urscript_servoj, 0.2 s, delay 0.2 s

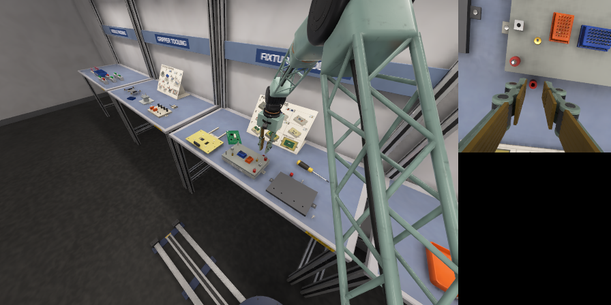R joints -25 47 90 0 44 -141, 809 362 950, 0 0 -100, 26 97 0, 30. Torso joints 155. Camera 55 246 1590, 66 32 -68, 43 -90 0
servoj([-0.4340, 0.8117, 1.5669, 0.0056, 0.7662, -2.4529])
rq_move(212)
set_torso([0.155])

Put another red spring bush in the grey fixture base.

servoj([-0.4336, 0.8181, 1.5694, 0.0026, 0.7516, -2.4507])
rq_move(211)
